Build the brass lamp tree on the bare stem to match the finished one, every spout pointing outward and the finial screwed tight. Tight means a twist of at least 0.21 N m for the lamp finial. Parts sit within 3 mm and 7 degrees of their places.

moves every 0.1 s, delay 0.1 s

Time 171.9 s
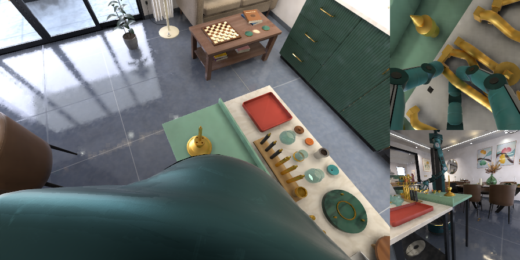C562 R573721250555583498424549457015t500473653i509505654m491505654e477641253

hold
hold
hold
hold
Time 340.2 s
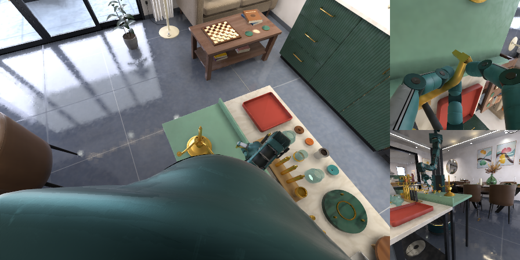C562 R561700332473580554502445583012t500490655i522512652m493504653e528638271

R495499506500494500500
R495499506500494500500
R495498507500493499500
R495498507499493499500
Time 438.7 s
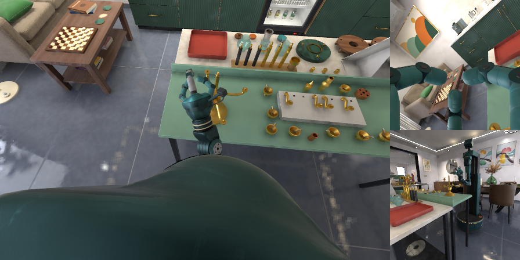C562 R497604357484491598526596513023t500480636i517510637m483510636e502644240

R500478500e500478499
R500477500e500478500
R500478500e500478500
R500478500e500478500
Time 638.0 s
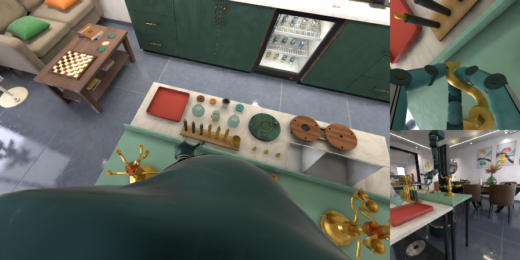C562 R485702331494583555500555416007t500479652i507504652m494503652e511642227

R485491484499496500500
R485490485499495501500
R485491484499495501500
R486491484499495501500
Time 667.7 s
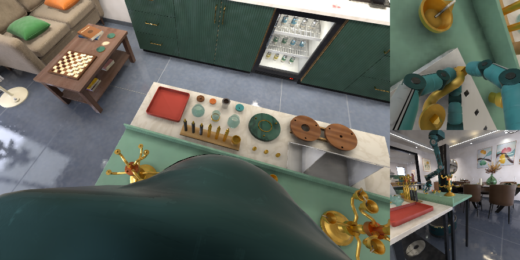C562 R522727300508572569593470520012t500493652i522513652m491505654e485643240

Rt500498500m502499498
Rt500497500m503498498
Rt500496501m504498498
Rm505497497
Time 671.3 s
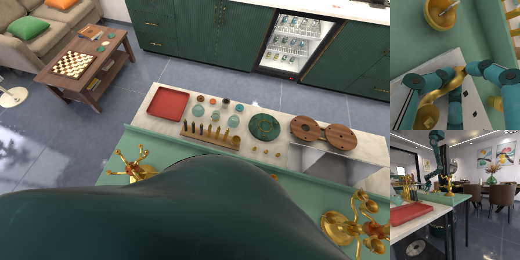C562 R523727299503572569592470527012t500491653i522513652m492505653e487643241

hold
hold
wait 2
R500498499
hold
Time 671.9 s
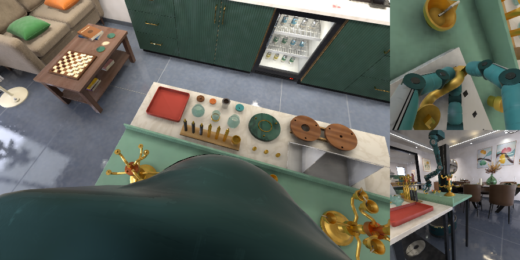C562 R523727299503572569592470527012t500491653i522513652m492505653e487643241

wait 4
Rt500501498i497498500m501499499
Rm502499499
hold
Ri497498500m503498499
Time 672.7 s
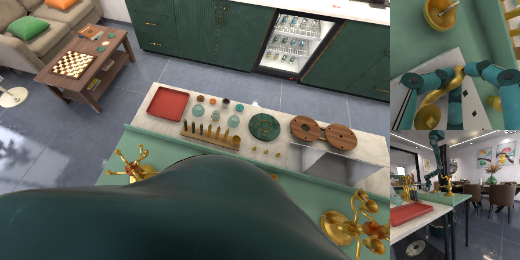C562 R523727299503572569592470527010t500491652i519511653m492505653e487643241

Rt500503499m504497498
Rt500503500
hold
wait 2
Rt500500499m501499499
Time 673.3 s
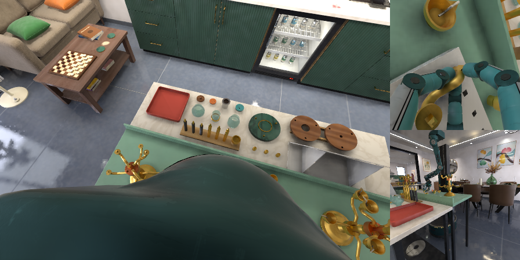C562 R523727299503572569592470527009t500491653i518510653m492505653e487643241

Ri498499499
Rt500501499i497498499m502499499
Rt500502499m503498498
Rt500503499i496498499m504498498
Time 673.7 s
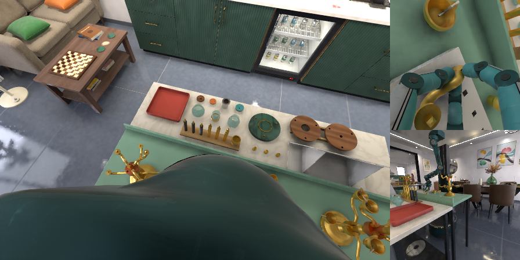C562 R523726299503572569592470527009t500491653i518510653m492505653e487643241

Rt500504499i496498498m505497497
hold
hold
hold
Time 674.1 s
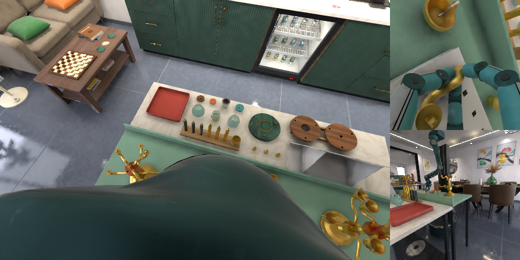C562 R523726299503572570592470527008t500492653i517510652m492505653e487643241

R499499500499501500500
hold
R499499500499502500500
R499499500498502500500
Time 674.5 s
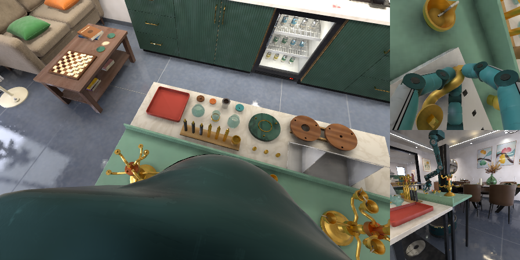C562 R523726299504572569592470526008t500492653i517510652m492505653e487643241

R499499501498502500500
R499498501498502501500
R499498500499502501500
R500499500499502500500
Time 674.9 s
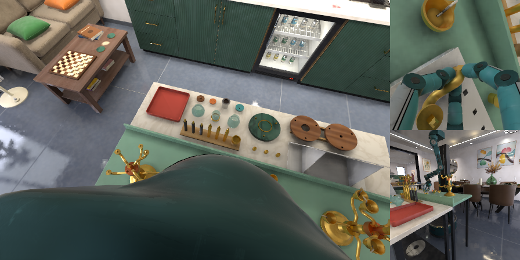C562 R522726299506574567593471524008t500492653i517510652m492505653e486643240

R500498500
R500497500499501500500
hold
hold
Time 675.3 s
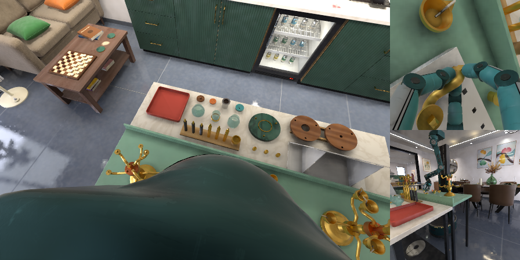C562 R522725299507575566593472523008t500492653i517510652m492505653e485643239

hold
R500498500
R500497500
R500496500
R500495500
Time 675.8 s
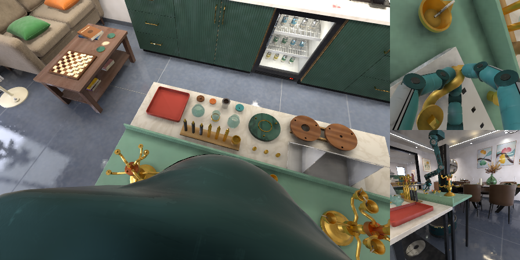C562 R522725299507575566593472522008t500492653i517510652m492505653e485642239

R500495500
R500495499
R500496499
R500496500
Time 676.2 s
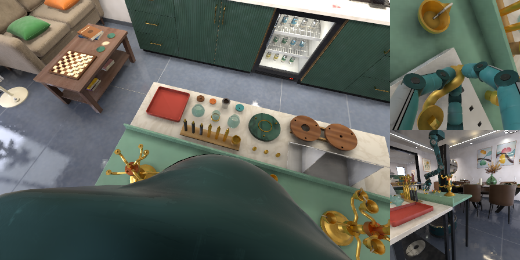C562 R522723299507575566593472523008t500492653i517510652m492505653e484642238

R500498500
hold
hold
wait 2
R500498500
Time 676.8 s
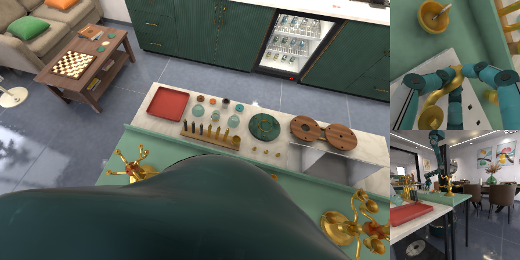C562 R522722299507575566593472523008t500492653i517510652m492505653e484642238

R500495500
R500493500500500499500
R500492500499500499500
R499490500499500499500
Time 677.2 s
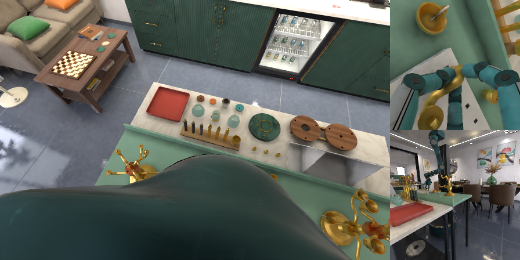C562 R522720299508575566593471523008t500492653i517510652m492505653e483642238

R499488500499500499500
R499487501499499499500
R500487502498499499500
R499488506497498500500
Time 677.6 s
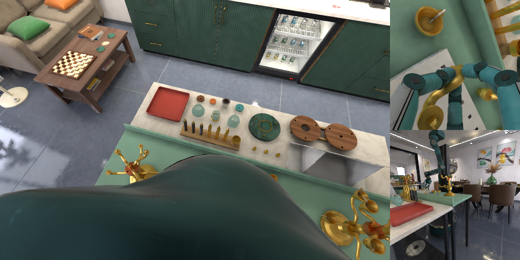C562 R522715299508576564592470524008t500492653i517510652m492505653e481641236

R498489509497496501500
R497489513497494501500
R496488515496494501500
R493487517496494500500
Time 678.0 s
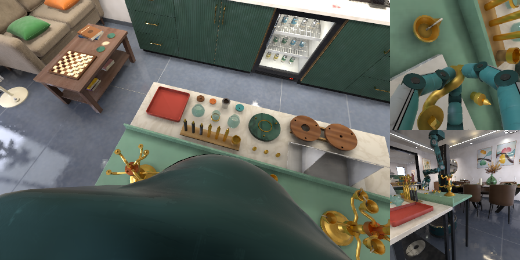C562 R521711303504579561591472531008t500492653i517510652m492505653e484642234

R492486517498495499500
R489485517499495499500
R488484516499496500500
R487483515500497500500
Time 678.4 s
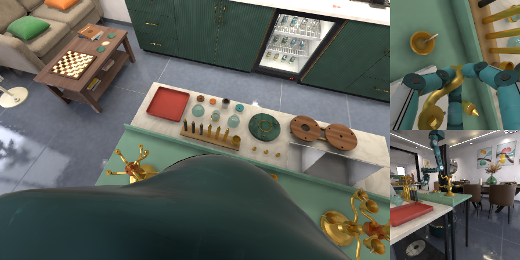C562 R517704311500582558588473539008t500492653i517510652m492505653e491643234

R487484515500497499500
R486484514500497499500
R485484514501498499500
R484485513501498499500
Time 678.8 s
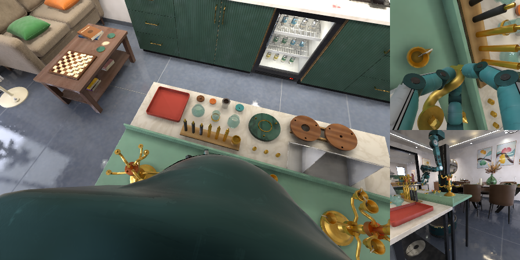C562 R512699316500582557586471541008t500492653i517510652m492505653e494643233

R483486512
R483486511501499499500
R483486510
R483485510501499500500
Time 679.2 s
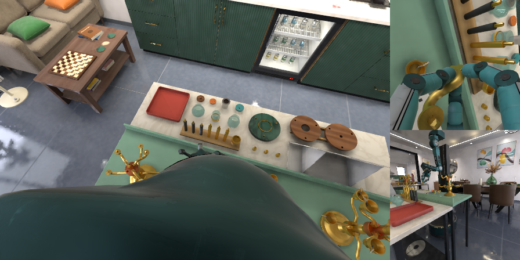C562 R505693321500581558585469542008t500492653i517510652m492505653e497643233

R483485510501499500500
R481485509
R481486508501500500500
R481486507
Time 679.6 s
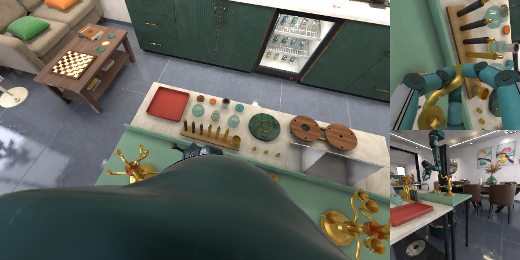C562 R497687325500581559585469543008t500492653i517510652m492505653e500644234

R481486506501500500500
R481486505501501500500
R482488503501501500500
R483488502501501500500
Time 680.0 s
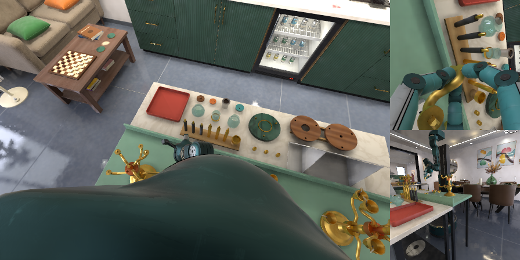C562 R489681327501580560585468541008t500492653i517510652m492505653e502644235

R484489502
R485490501
R486492501501501500500
R488493501
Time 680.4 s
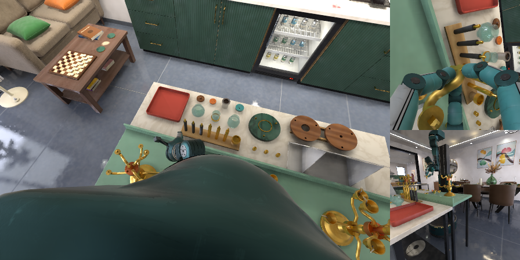C562 R483677328502579561586467540008t500492653i517510652m492505653e504644237

R489493500
R491494500500500501500
R492496500
R494497501500501500500
